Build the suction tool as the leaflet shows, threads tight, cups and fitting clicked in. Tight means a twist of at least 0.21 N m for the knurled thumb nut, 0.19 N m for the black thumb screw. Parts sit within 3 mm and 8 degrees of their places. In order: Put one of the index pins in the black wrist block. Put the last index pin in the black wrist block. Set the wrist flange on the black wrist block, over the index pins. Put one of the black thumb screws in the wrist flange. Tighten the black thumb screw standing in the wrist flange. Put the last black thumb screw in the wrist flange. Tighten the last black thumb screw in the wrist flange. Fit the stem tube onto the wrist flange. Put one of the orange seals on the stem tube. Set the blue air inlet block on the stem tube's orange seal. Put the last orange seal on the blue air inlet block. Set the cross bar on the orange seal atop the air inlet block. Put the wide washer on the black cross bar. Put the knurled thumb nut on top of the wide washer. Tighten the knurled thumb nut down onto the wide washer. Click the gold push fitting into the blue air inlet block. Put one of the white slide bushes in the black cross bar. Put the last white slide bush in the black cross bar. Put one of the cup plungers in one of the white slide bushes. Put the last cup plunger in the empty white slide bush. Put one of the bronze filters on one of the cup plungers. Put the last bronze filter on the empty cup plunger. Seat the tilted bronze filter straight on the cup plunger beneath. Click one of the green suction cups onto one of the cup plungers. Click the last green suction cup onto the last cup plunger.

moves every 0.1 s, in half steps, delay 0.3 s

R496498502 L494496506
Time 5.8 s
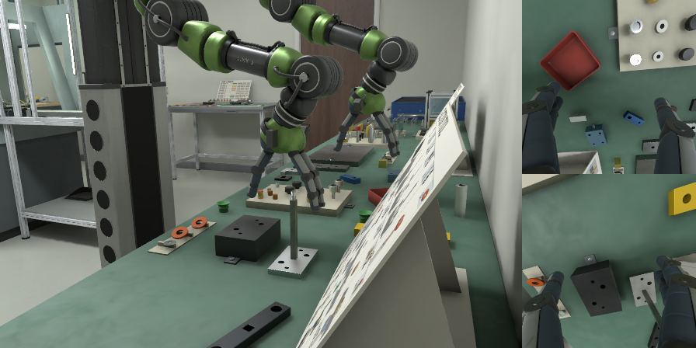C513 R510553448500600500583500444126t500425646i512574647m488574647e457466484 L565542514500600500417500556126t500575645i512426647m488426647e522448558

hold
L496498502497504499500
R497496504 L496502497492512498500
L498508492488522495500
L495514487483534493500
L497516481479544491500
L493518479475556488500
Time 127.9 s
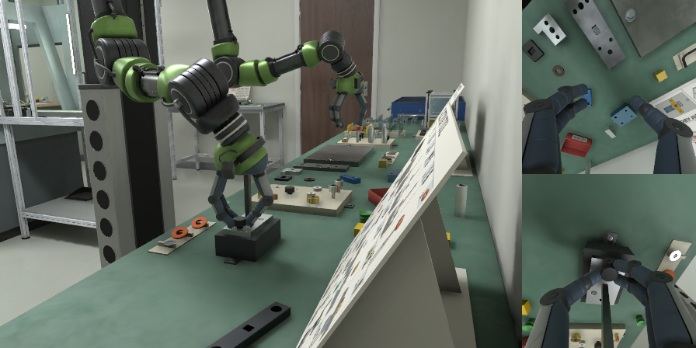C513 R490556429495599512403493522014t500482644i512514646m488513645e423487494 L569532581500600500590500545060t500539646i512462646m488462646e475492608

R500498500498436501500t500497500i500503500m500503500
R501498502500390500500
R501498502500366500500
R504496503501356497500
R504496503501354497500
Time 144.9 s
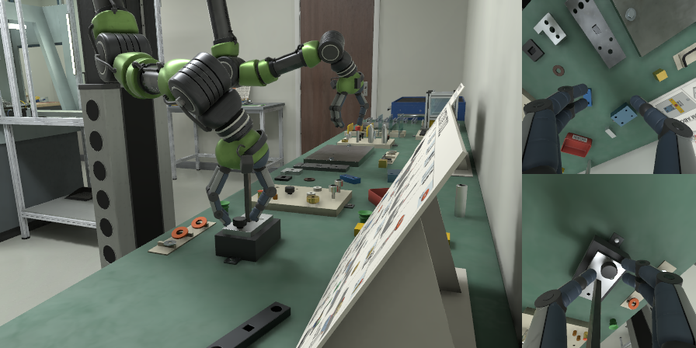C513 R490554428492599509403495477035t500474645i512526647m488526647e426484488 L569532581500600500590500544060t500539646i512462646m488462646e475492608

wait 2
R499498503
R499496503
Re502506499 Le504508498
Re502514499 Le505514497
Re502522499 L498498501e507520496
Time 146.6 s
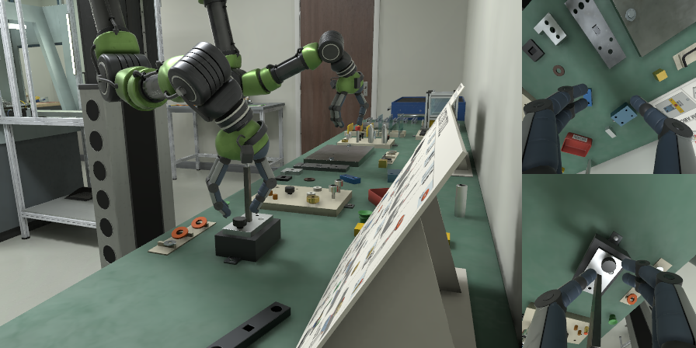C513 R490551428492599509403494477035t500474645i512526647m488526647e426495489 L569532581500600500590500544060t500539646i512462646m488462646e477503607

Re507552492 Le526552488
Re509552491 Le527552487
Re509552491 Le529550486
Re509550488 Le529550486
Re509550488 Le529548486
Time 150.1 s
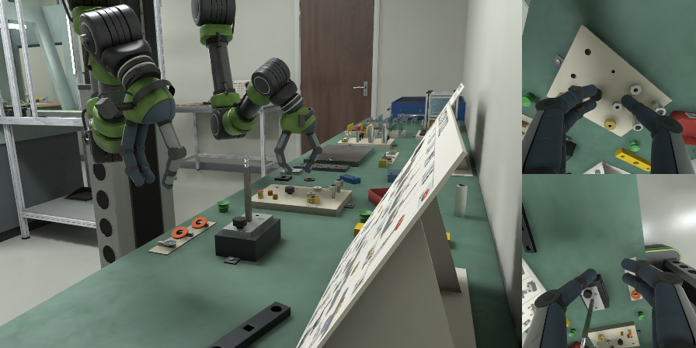C513 R458533414500600500417500555035t500474645i512526647m488526647e416528489 L521554514497599490599504514034t500526646i512475646m488475646e474532591

hold
hold
hold
hold
hold
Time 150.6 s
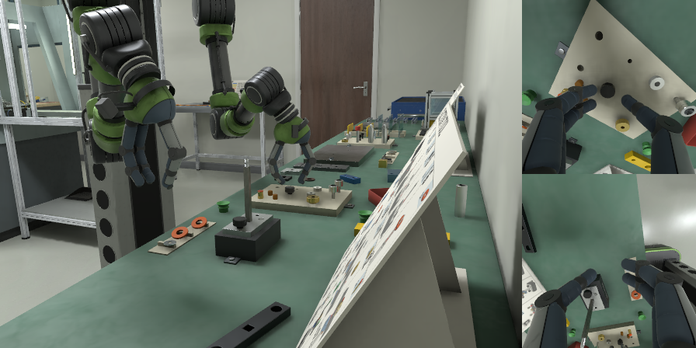C513 R458533415500600500417500555035t500474645i512526647m488526647e416528489 L518559509496599489599505512034t500526646i512475646m488475646e473532589

L502500504
L503500505
R500496504
hold
hold
R499498503
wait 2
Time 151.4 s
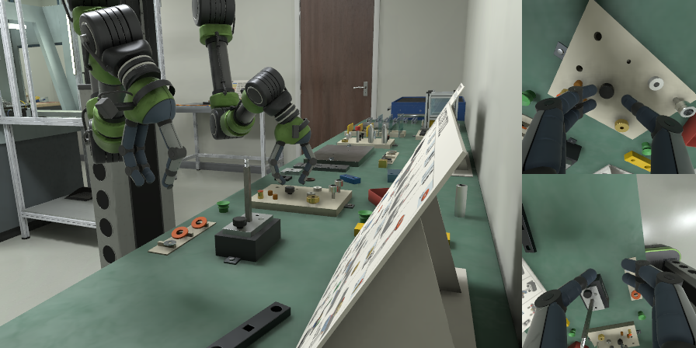C513 R458533415500600500417500555035t500474645i512526647m488526647e416528489 L518559509496599489599505512034t500526646i512475646m488475646e473532589

L498510501500502500500
L496522500
L496530500
L496528502
L499518503
L499510503
hold
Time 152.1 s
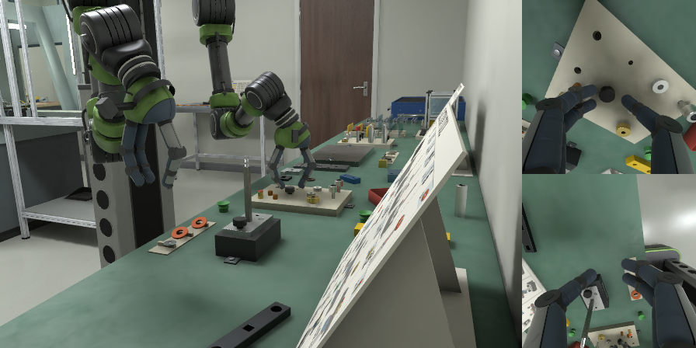C513 R458533415500600500417500555035t500474645i512526647m488526647e416528489 L518562509496599489599505512034t500526646i512475646m488475646e473532590

Lt500496500i500504500m500504500
Lt500495500i500505500m500505500
Lt500495500
Lt500495500i500505500m500505500
Lt500495500i500505500m500505500
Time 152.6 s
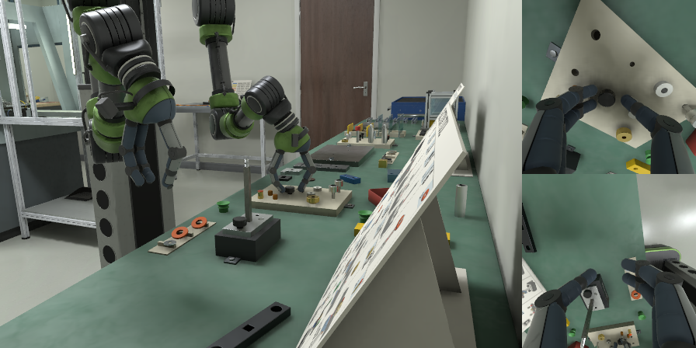C513 R458533415500600500417500555035t500474645i512526647m488526647e416528489 L518564509496599489599505512031t500525646i512476646m488476646e472532590

Lt500495500i500505500m500505500
Lt500495500i500505500m500505500
Lt500497499i500502499m500502499
Lt500492497i500506498m500506498
Lt500486494i500510496m500510496
L499498503t500484493i500512495m500512495
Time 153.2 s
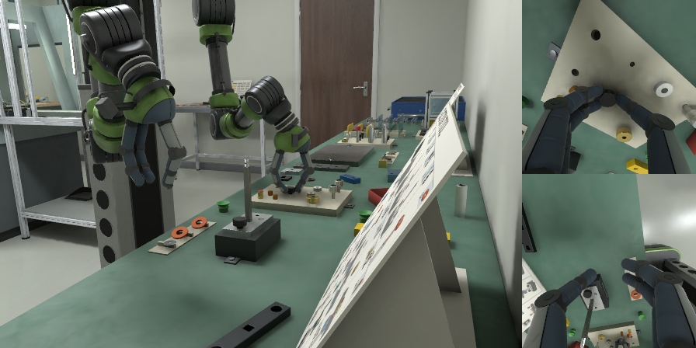C513 R458533415500600500417500555035t500474645i512526647m488526647e416528489 L518564509496599489599505512018t500518646i512483647m488483647e472532590

L499492503i500513495m500513495
L497486504
L499478503
L499472503
L501468502
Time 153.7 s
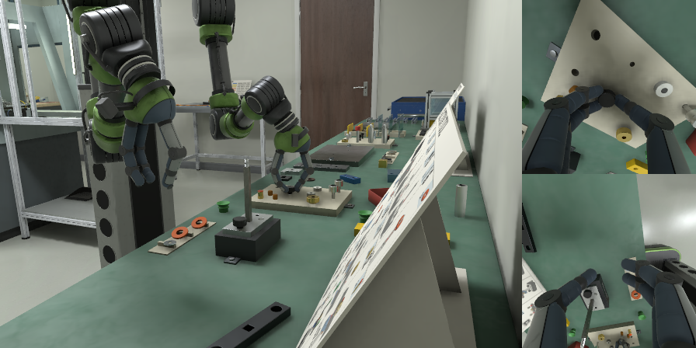C513 R458533415500600500417500555035t500474645i512526647m488526647e416528489 L518564509496599489599505512014t500515645i512484646m488484646e472532590

L501470502
L499478503
hold
hold
hold
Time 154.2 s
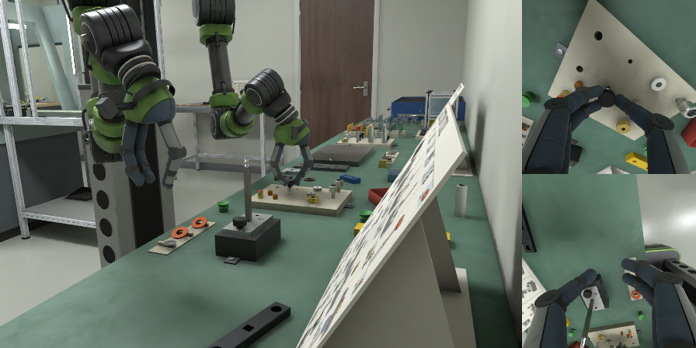C513 R458533415500600500417500555035t500474645i512526647m488526647e416528489 L518559509496599489599505512014t500515645i512484646m488484646e473532589

hold
L491490480500502500500
L481482453499504498500
L470478419499506498500
L461480394497508499500
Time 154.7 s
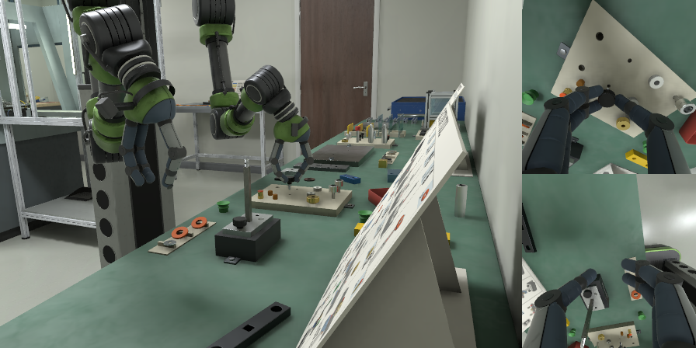C513 R458533415500600500417500555035t500474645i512526647m488526647e416528489 L518558509496599489599505512014t500515645i512484646m488484646e473532589

L458482377497510499500
L457484366496512500500
L456480360496514500500
L454478357496516500500
L454474357496516500500
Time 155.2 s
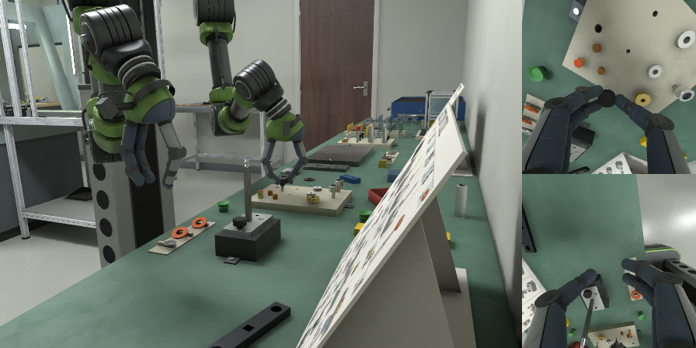C513 R458533414500600500417500555035t500474645i512526647m488526647e416528489 L512554491496599489600505507014t500515645i512484646m488484646e474527577

L454474361496514500500
L456478369496512500500
L461484382496510500500
L470496407
L479504432
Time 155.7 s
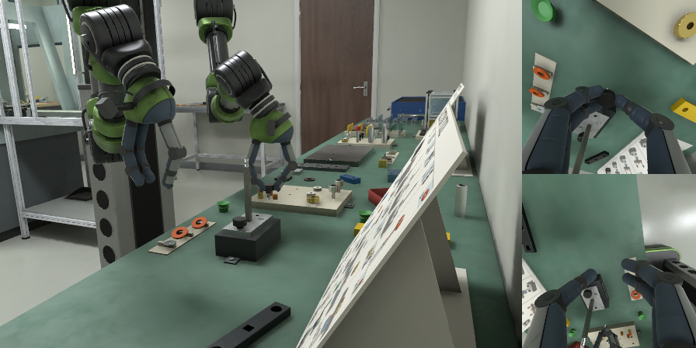C513 R458533415500600500417500555035t500474645i512526647m488526647e416528489 L503550462495599487600505497014t500515645i512484646m488484646e474515555

L488506461498502501500
L495504482498502501500
hold
hold
hold
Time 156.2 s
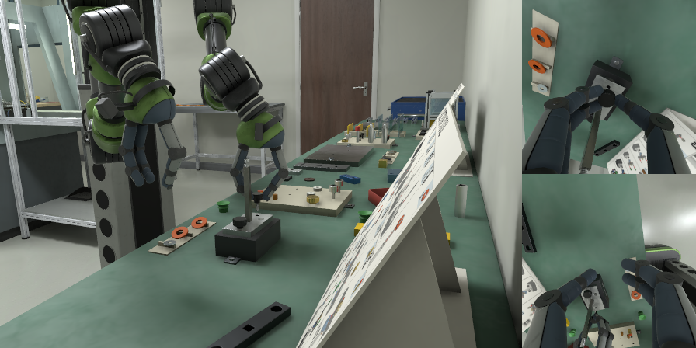C513 R458533414500600500417500555035t500474645i512526647m488526647e416528489 L498550446494599487600505493014t500515645i512484646m488484646e473501541

hold
L500502504497500499500
L499508507
L499510507
L500508504
L500506504
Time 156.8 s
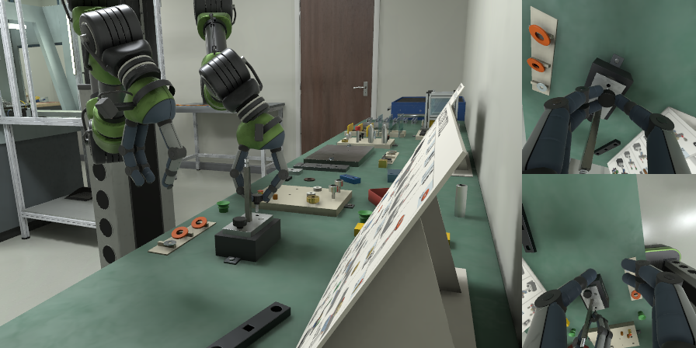C513 R458533415500600500417500555035t500474645i512526647m488526647e416528489 L498551446494599486600505492014t500515645i512484646m488484646e473501541

hold
L499504503
L501504502
hold
hold
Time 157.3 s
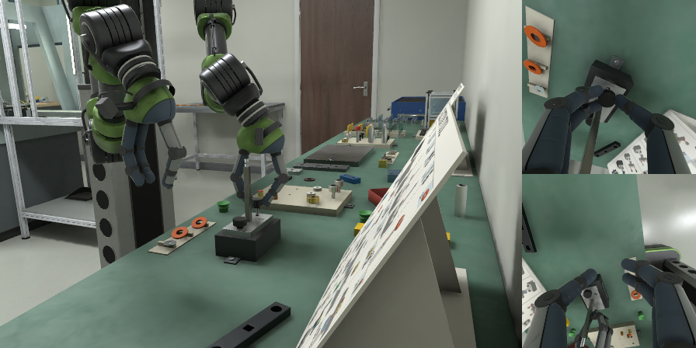C513 R458533415500600500417500555035t500474645i512526647m488526647e416528489 L498553446494599485600505492014t500515645i512484646m488484646e473502542

Lt500487495i500514495
hold
L499498503
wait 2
L499506503
L498512501500506500500
L500512500500538500500
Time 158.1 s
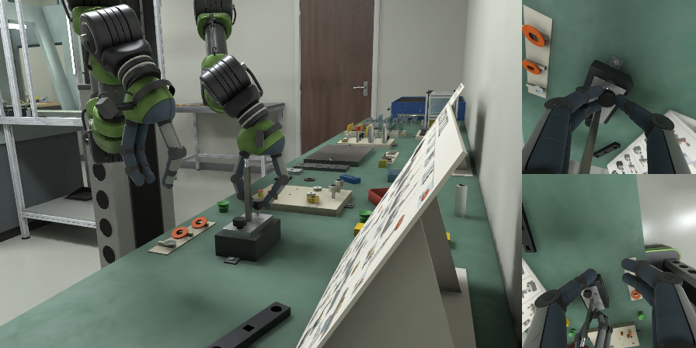C513 R458533415500600500417500555035t500474645i512526647m488526647e416528489 L498553446494599485600505492014t500515645i512484646m488484646e473502542

L500508500500578500500
L500502500500608500500
L502498499498622501500
L502498499498628501500
L502498499497624499500t500490496i500510496m500510496
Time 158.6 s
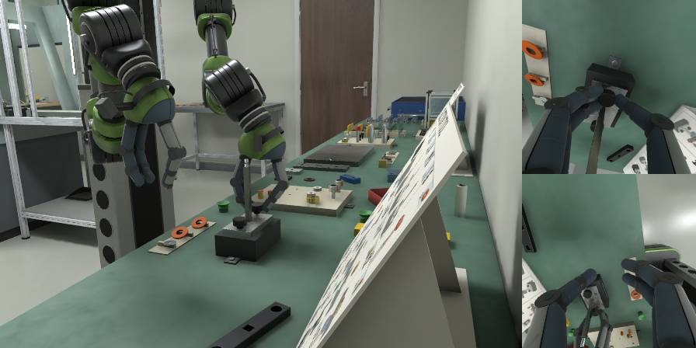C513 R457533415500600500417500555035t500474645i512526647m488526647e416528489 L498555446490599488595505469014t500515645i512484646m488484646e473503543

L502498499497590499500t500497499i500503499m500503499
L503498501497552499500t500501500i500499500m500499500
Lt500502500i500498500m500498500
L504498503498498501500t500503500i500497500m500497500
L501498506500454500500t500504500i500496500m500497500
